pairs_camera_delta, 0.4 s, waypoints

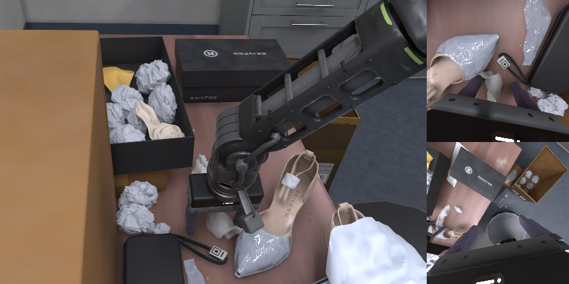R 278 -381 810, -10 74 66, 57 -51 65, 110. L 2 149 716, -13 59 80, -98 3 -19, 76. Camera 600, 10 -74 -66

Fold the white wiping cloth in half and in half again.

R: position x=+0 y=+0 z=+0 rotation rx=+0.0 ry=-0.1 rz=+0.1 | L: position x=+0 y=+1 z=+0 rotation rx=+0.0 ry=+0.0 rz=-0.1 grip=-53
